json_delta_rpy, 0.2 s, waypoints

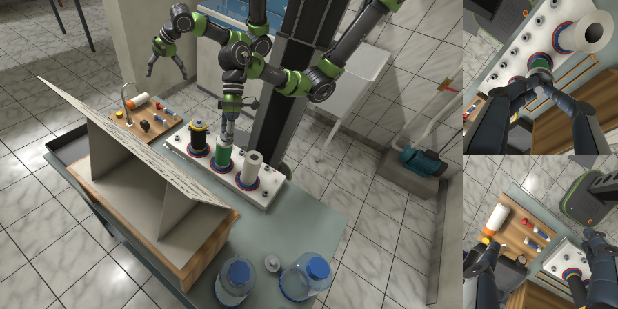R 319 -420 202, 0 0 -100, -61 79 0, 126, tips 0 -75 145, 12 74 146, -12 74 146. L 470 -31 215, 0 0 -100, 82 57 0, 8, tips 0 13 145, 12 -11 147, -12 -13 147. Base. Camera 971 207 750, -60 -25 -76, -51 85 12

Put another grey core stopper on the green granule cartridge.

{"right": {"position": {"x": 0.4, "y": 0.4, "z": 0.3}, "thumb": {"thumb_x": 0.0, "thumb_y": 0.1, "thumb_z": 0.1}, "index": {"index_x": 0.0, "index_y": -1.1, "index_z": 0.2}, "middle": {"middle_x": 0.0, "middle_y": -1.1, "middle_z": 0.2}}, "left": {"position": {"x": 0.3, "y": -4.5, "z": -12.0}, "grip": 0.00, "thumb": {"thumb_x": 0.0, "thumb_y": -5.8, "thumb_z": -2.9}, "index": {"index_x": 0.0, "index_y": 3.5, "index_z": -2.2}, "middle": {"middle_x": 0.0, "middle_y": 7.6, "middle_z": -2.8}}, "base": {"forward": 0.3, "left": 0.0, "turn_left": 0.0}}
